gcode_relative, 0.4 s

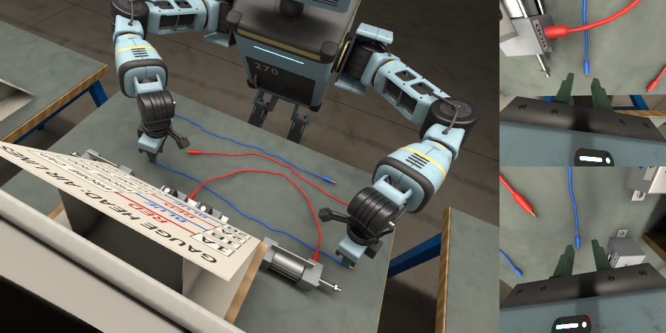R 583 -198 76, 5 -20 -98, 98 21 1, 34. L 612 408 75, 7 19 -98, -95 31 0, 34. Base. Camera 920 220 739, -54 -19 -82, -43 90 8

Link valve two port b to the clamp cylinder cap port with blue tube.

T1 G91 G1 X-5.6 Y-17.5 Z-13.5 A0.0 B0.0 C-13.1 S33.6
T2 G91 G1 X-2.3 Y7.9 Z-13.0 A-0.2 B0.0 C12.0 S33.6
